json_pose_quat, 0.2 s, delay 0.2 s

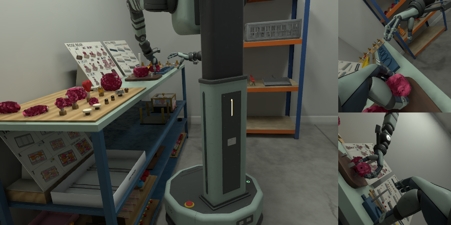R 640 -139 861, 45 64 -62, 24 58 78, 81, tips 13 -10 103, 18 89 104, 3 89 105, -11 90 102. L 604 14 835, -6 -13 -99, -80 60 -3, 42, tips 12 -9 104, 17 -62 105, 4 -64 105, -11 -62 102. Base. Camera -986 681 1026, 87 -40 -28, -44 -90 -7
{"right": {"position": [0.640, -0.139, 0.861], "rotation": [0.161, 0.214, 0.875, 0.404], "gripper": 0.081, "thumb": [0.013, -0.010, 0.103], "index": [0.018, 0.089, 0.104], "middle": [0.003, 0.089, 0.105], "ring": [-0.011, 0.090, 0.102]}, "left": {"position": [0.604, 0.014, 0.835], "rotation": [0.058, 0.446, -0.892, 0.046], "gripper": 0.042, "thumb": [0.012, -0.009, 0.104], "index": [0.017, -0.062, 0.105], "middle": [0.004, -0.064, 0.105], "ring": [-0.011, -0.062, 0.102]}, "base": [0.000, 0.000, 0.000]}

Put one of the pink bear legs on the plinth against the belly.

{"left": {"position": [0.604, 0.015, 0.832], "gripper": 0.026, "thumb": [0.012, -0.026, 0.102], "index": [0.017, -0.054, 0.103], "middle": [0.003, -0.060, 0.104], "ring": [-0.011, -0.060, 0.101]}}
